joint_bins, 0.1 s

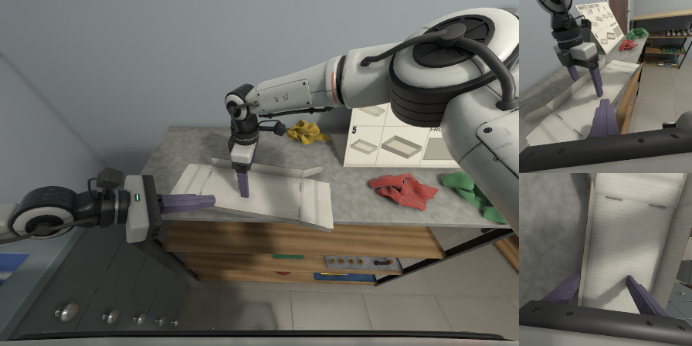R joints 105 -6 -126 63 -56 66 157, 510 35 908, -1 0 -100, -99 17 1, 99. L joints 67 83 -90 137 -96 20 -15, 388 125 975, 41 -74 -53, -88 -48 -2, 0. Torso joints 386. Base. Head 0 49. Camera 147 0 1352, 66 0 -75, 0 -100 0

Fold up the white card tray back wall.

128 128 128 128 128 128 128 199 134 131 134 128 138 145 122 0 128 128 128 128 128 128
